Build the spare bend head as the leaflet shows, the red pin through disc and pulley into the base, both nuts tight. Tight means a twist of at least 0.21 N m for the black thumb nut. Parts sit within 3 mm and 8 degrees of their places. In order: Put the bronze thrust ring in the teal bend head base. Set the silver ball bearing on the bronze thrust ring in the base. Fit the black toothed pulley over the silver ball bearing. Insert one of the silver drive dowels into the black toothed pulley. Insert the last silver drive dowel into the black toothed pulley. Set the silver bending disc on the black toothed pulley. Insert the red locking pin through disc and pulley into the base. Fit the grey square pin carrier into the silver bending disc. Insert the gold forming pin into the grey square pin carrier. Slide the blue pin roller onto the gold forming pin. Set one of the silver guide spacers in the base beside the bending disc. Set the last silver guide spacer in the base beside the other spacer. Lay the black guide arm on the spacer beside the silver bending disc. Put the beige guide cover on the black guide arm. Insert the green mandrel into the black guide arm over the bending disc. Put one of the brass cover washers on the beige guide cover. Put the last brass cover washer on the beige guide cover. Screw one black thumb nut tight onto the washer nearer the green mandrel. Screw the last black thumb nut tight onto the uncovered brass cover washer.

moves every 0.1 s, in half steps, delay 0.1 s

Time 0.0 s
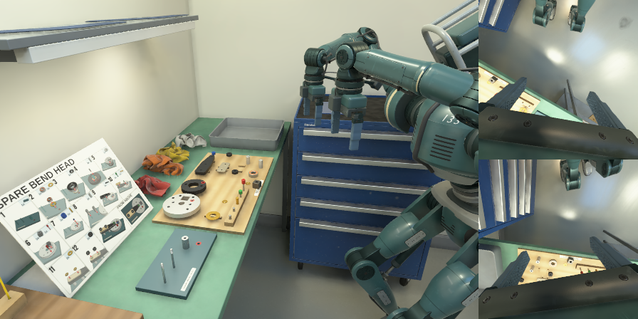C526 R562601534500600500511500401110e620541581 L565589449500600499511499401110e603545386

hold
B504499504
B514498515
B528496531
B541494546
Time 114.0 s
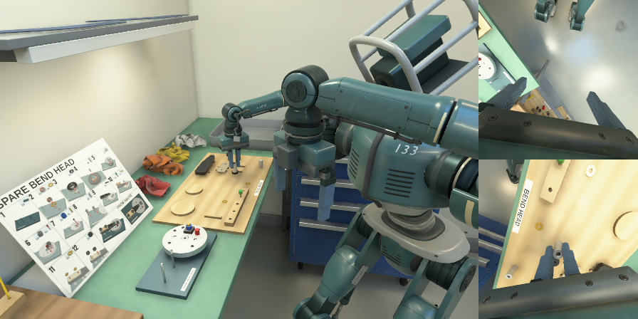C526 R489646533500600500407500464016e560584560 L522589376501600500551499414110e583546335

R461490391499510499500
R459488390499510501500
R462490390500510500500
R461490391500512500500
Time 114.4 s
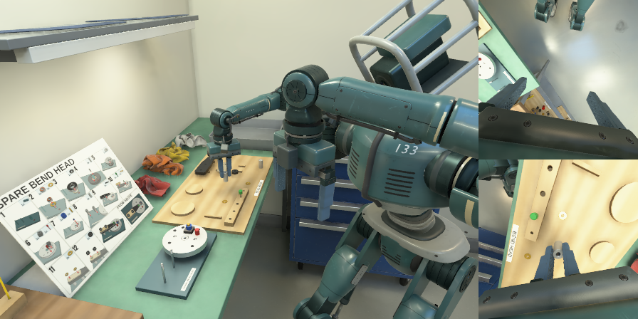C526 R480644510500600500404500471016e542587556 L522589376501600500551499414110e583546335

R459490393500512500500
R461488391499510501500
R461488391499510501500
R461488391500510500500
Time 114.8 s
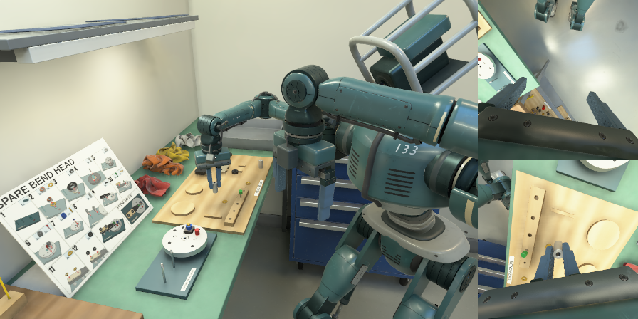C526 R471642488501600500402500478016e521590547 L522589376501600500551499414110e583546335

R461490391500510500500
R459488390499510501500e425506414
R459488390499510501500
R459488390499510501500
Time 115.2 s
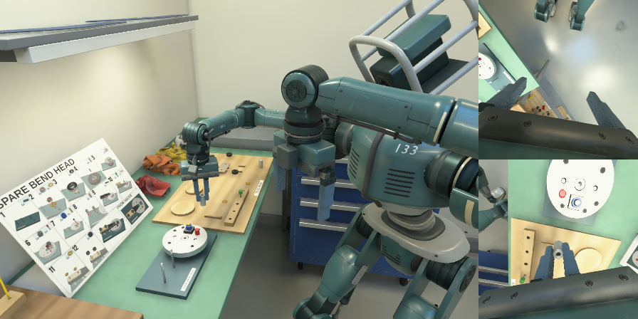C526 R462639465501600500401501486016e504594530 L522589376501600499551499414110e583546335

R461490391500510500500
R458488391500512503500
R458488391500510503500
R459488390499510501500
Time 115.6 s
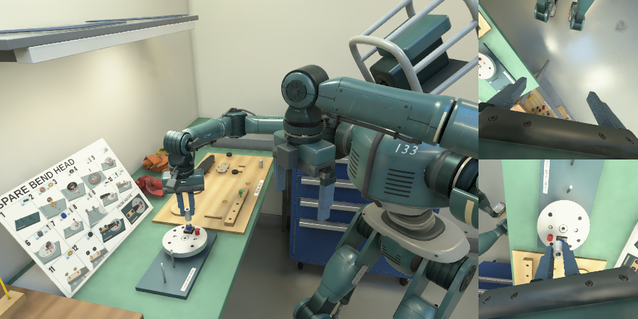C526 R454637442501600500400501494016e492594509 L522589376501600500551499414110e583546335

R461492394500510500500
R468510417499508501500
R478526444500506503500
R487524474
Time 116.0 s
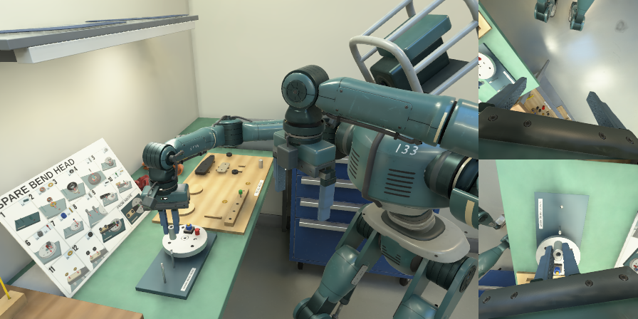C526 R447637423501600500400501500016e487593486 L522589376501600500551499414110e583546335

R495510491
hold
hold
hold
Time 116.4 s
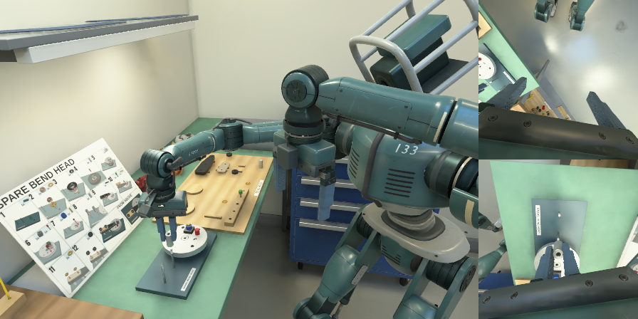C526 R445639420500600500400500501016e487594482 L522589376501600500551499414110e583546335

hold
R500502500
R500506500
R501512499
R501512499
R500512500
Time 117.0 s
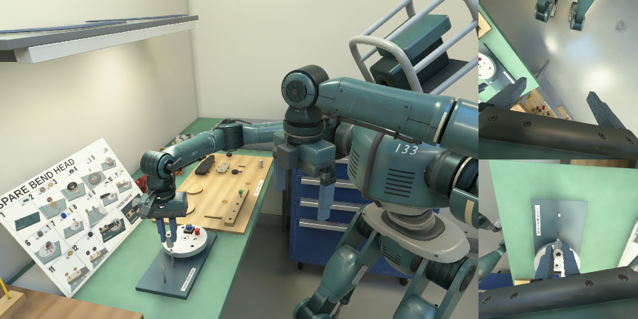C526 R445641420500600500400500501016e487594482 L522589376501600500551499414110e583546335

R500510500
R500508500499500499500
R500506500
R500506500
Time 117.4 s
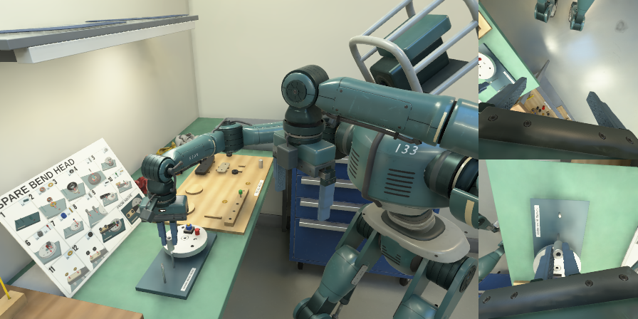C526 R446643420500600500400500501016e487595482 L522589376501600500551499414110e583546335

R500508500
R500510500
R500512500
R500512500
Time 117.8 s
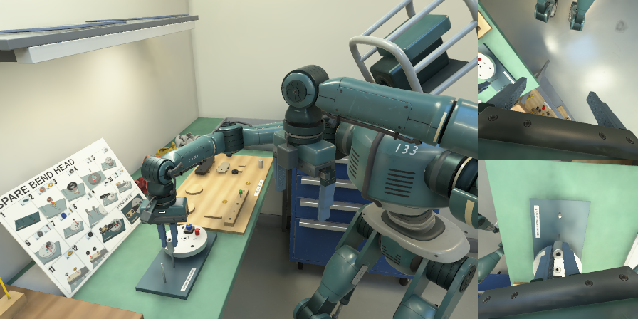C526 R445644420501600499400501501016e487596482 L522589376501600500551499414110e583546335

R500512500
R500510500
R500510500
R500512500
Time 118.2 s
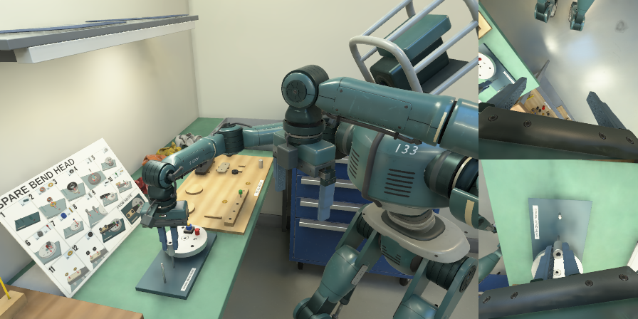C526 R445647420501600499400501501016e488597482 L522589376501600500551499414110e583546335

R500512500
R500512500
R501512499
R501512499
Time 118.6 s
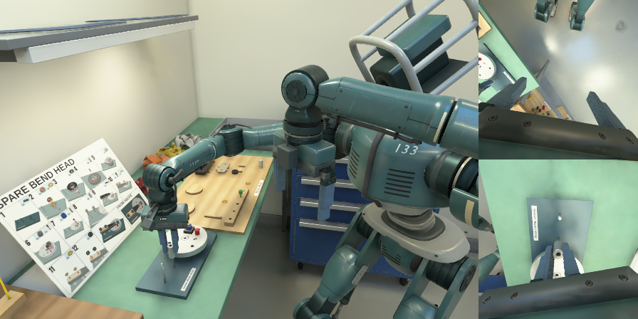C526 R445649420501600499400501501016e488598482 L522589376501600500551499414110e583546335

R500512500
R500512500
R500510500
R500510500
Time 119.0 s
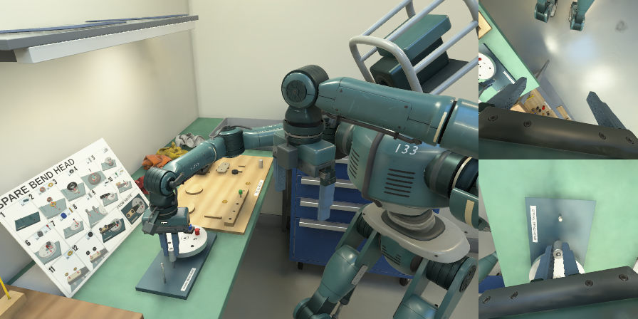C526 R446652420501600499400501501016e488599482 L522589376501600500551499414110e583546335

R500512500
R500512500
R500512500
R500512500
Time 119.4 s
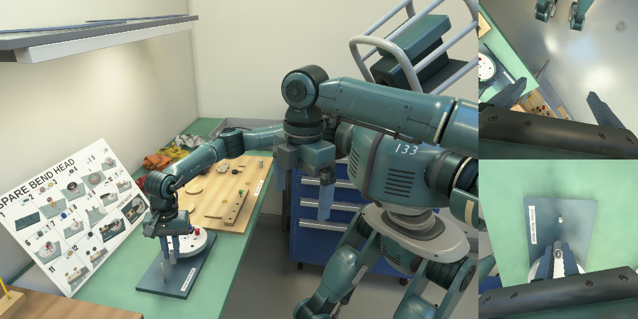C526 R446654420501600500400501501016e488600482 L522589376501600500551499414110e583546335

R500512500
R500510500
R500510500
R500512500
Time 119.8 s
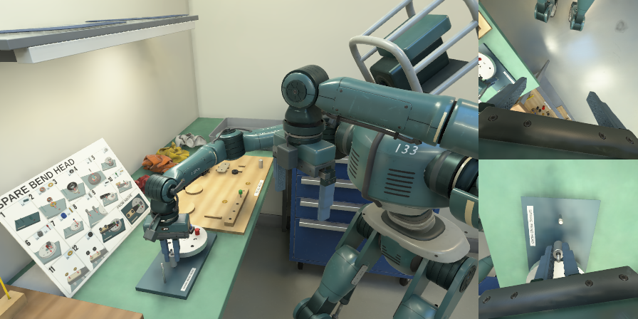C526 R446657420501600499400501501016e488601482 L522589376501600500551499414110e583546335

R500512500
R501510499
R501506499
R501504499
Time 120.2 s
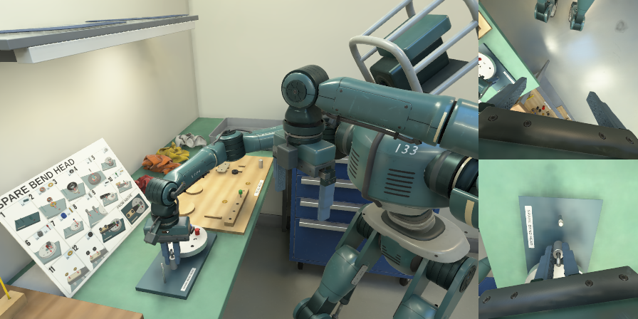C526 R446659420500600500400500501016e488602482 L522589376501600500551499414110e583546335

hold
hold
R500500500
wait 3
R500500500500500500510
hold
hold
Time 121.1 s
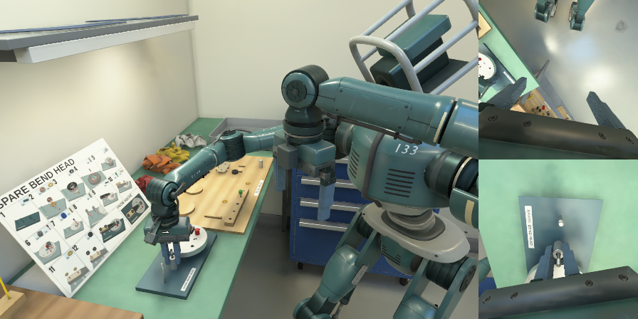C526 R446659420500600500400500501021e488602482 L522589376501600500551499414110e583546335

hold
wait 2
R500470500
R500438500
R500408500
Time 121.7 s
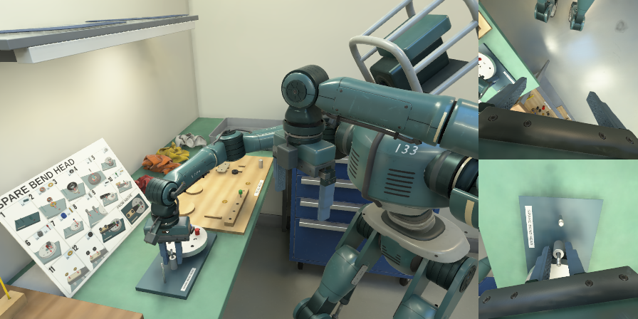C526 R446657420501600500400501501026e488602482 L522589376501600500551499414110e583546335

R503400506500500500508
R513408529500496500500
R525430556500494500500
R539464582501492499500
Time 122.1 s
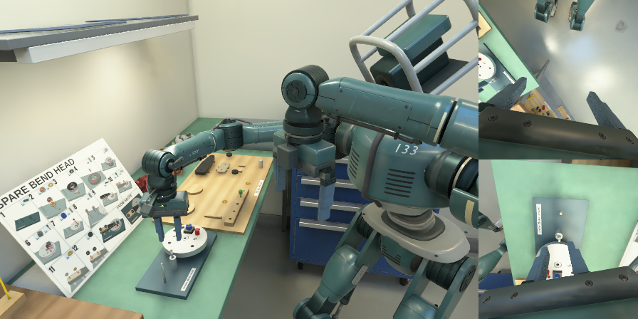C526 R447638422500600499400500500034e487593485 L522589376501600500551499414110e583546335

R545494595501490499500
R548510600501490499500
R549512602501490499500
R551512600501490499500
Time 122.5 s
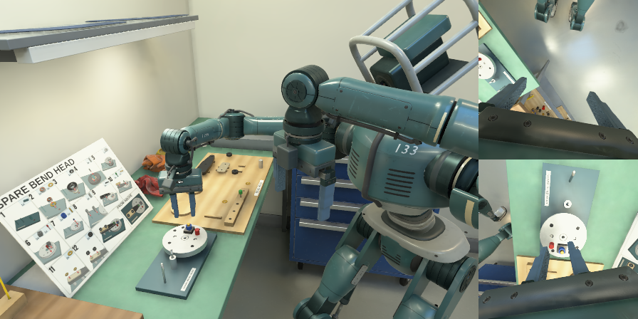C526 R455634440500600499400500494034e491593505 L522589376501600500551499414110e583546335

R551512600500490500500
R548512600499490499500
R548512600500490497500
R549512602501490499500
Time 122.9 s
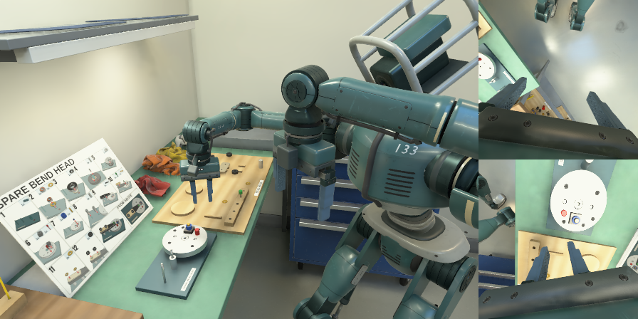C526 R466636461499600499401499486034e501593526 L522589376501600500551499414110e583546335

R550510599501488499500
R550510599501488499500
R550510599501490499500
R548510600500490500500
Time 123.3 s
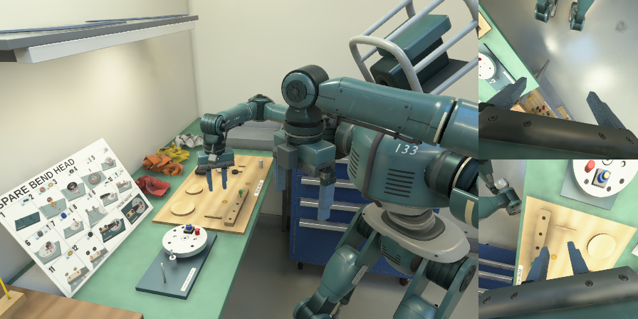C526 R476638482500600500402500478034e518591544 L522589376501600500551499414110e583546335

R547510599500490500500e605480555
R548510598501490499500e605482544
R547510596501490499500e605488536
R547510599501490499500
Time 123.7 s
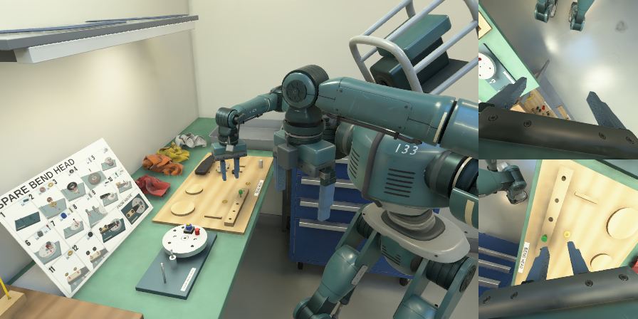C526 R487640502500600500404500471034e540587556 L522589376501600500551499414110e583546335

R547510599500490500500
R548510600500490500500
R547510599500490500500
R547510599501490499500e591498497
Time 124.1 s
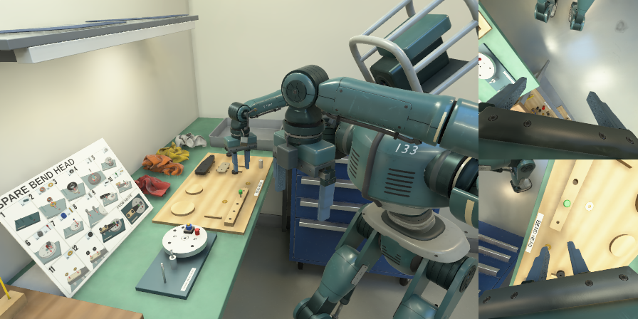C526 R497642523500600500407500464034e563583560 L522589376501600500551499414110e583546335

R547510599501490499500
R547508599500490500500
R547508599500490500500
R548510600501490499500e558506486
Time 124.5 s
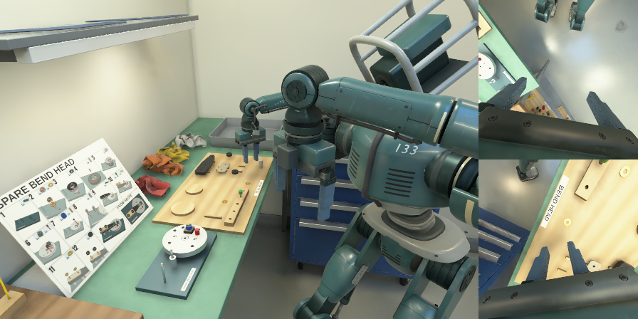C526 R507644543500600499409500458034e581583558 L522589376501600500551499414110e583546335

R544512596503490500500
R533524573501492501500
R523534547
R509528521500498500500
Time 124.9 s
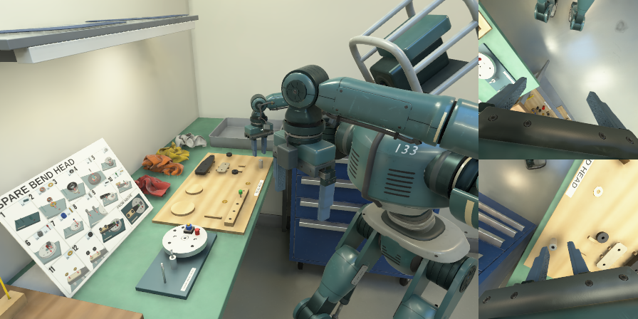C526 R517647562500600500412500452034e591584555 L522589376501600500551499414110e583546335

R501510507501498499500
R500500500
hold
hold
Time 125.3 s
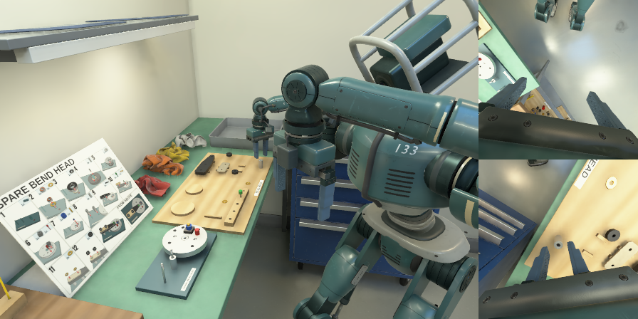C526 R518651565500600500413500451034e591584555 L522589376501600500551499414110e583546335

hold
R500512500
R500524500
R499528501
R497524500
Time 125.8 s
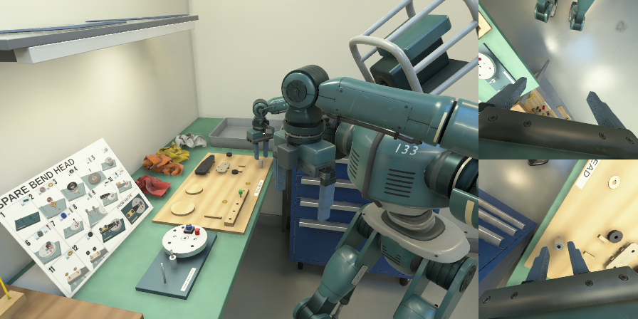C526 R519653565501600500413501451034e591585555 L522589376501600500551499414110e583546335

R500524500e499512501
R501522499e496514501
R500514500
hold
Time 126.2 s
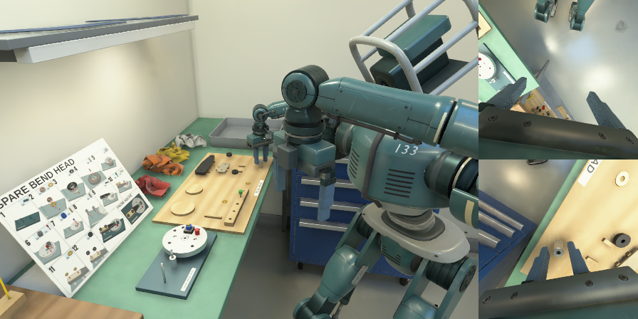C526 R518658565501600500413501451034e591587556 L522589376501600500551499414110e583546335

hold
R500500500500500500466
hold
hold
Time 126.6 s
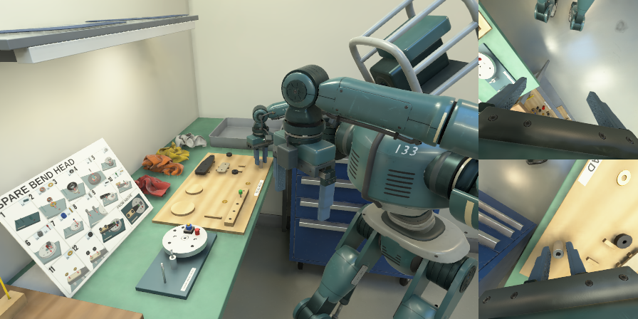C526 R518659565501600500413501451024e590587556 L522589376501600500551499414110e583546335

hold
hold
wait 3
R495470489
R487444471
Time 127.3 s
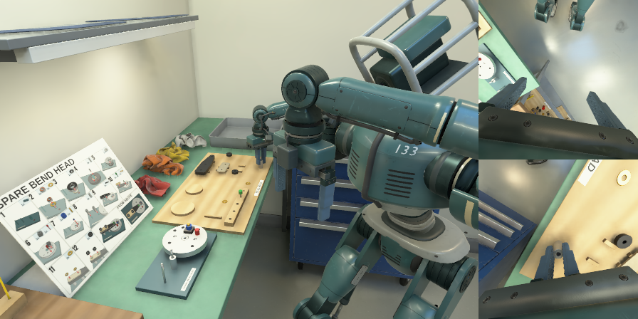C526 R518659565501600500413501451016e590587556 L522589376501600500551499414110e583546335

R473448440500498500500e483488505
R461470413499496499500
R453484398499494499500
R452488394500494500500
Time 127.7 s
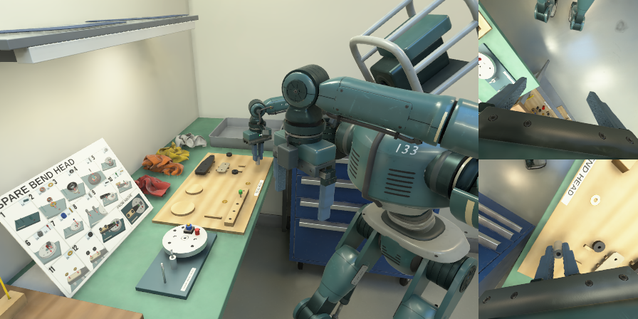C526 R513650554501600500414501450016e587585557 L522589376501600500551499414110e583546335

R452488394499494501500e430506514
R453490395499494501500e419514510
R451488395
R453488395499496499500
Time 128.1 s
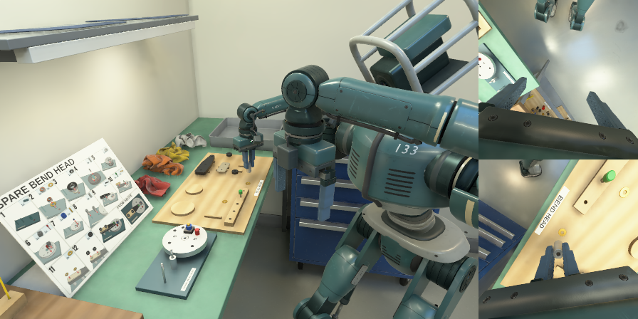C526 R502647532500600500416500446016e572585560 L522589376501600500551499414110e583546335

R453490395499494499500
R452490397500494500500
R452488397500494500500
R452488397499496501500
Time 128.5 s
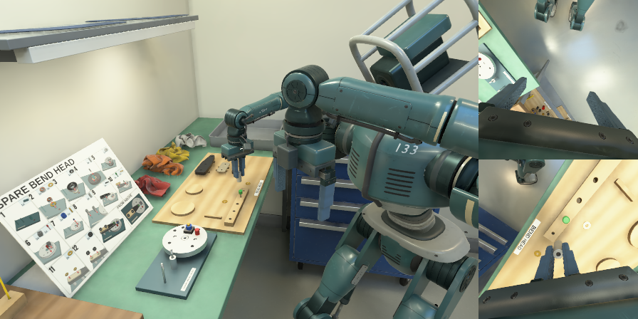C526 R492645511501600500418501443016e549586558 L522589376501600500551499414110e583545335

R452488397499496501500
R451488395499494501500
R451488395500494500500
R451490395500496500500
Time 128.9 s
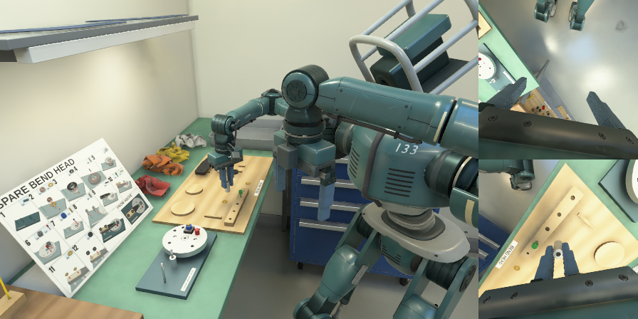C526 R481642489501600500420501440016e525589549 L522589376501600500551499414110e583545335

R452490397499496501500
R451488398499494501500e419504417
R451488398
R451486395500496503500
